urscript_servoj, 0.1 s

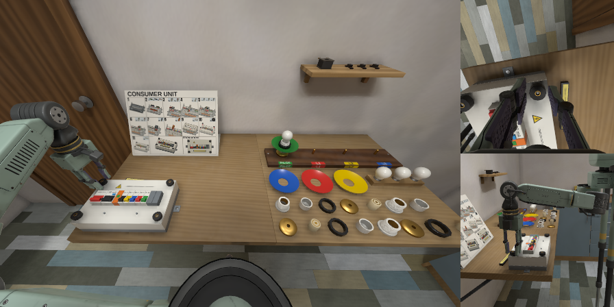R joints -94 99 81 81 82 100 112, 579 458 87, 0 0 -100, 98 -18 0, 35. Torso joints 580. Base. Head 0 42. Camera 239 0 516, 74 0 -67, 0 -100 0
servoj([-1.6347, 1.7337, 1.4098, 1.4133, 1.4302, 1.7502, 1.9517])
rq_move(181)
set_torso([0.580])
set_base([0.000, 0.000, 0.0000])
set_head([0.0014, 0.7336])

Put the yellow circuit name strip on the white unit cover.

servoj([-1.6341, 1.7353, 1.4088, 1.4113, 1.4285, 1.7523, 1.9525])
rq_move(180)
set_base([0.000, 0.000, -0.0003])
